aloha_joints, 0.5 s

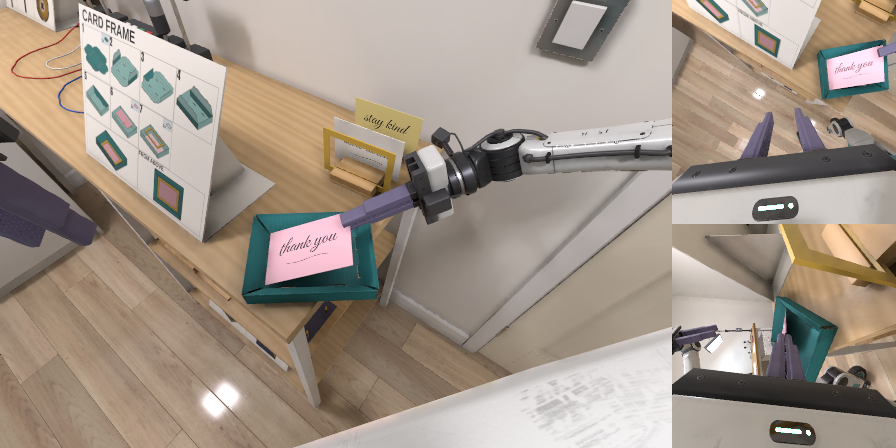R joints 89 60 -122 95 -3 45 -22, 452 -129 65, 7 92 -38, -7 -37 -93, 1. L joints 107 56 -81 125 -80 96 -123, 396 200 227, 24 -6 -97, -23 -97 0, 40. Torso joints 366. Base. Head -16 52. Camera 142 -20 478, 59 -16 -79, -27 -96 0
[1.875, 0.972, -1.405, 2.180, -1.394, 1.676, -2.144, 0.31, 1.547, 1.045, -2.123, 1.657, -0.060, 0.781, -0.381, 0.00, 0.366, 0.000, 0.000, 0.000, -0.271, 0.911]

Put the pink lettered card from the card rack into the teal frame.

[1.875, 0.972, -1.405, 2.180, -1.394, 1.676, -2.144, 0.31, 1.542, 1.041, -2.122, 1.651, -0.059, 0.786, -0.382, 0.12, 0.366, 0.000, 0.000, 0.000, -0.271, 0.910]
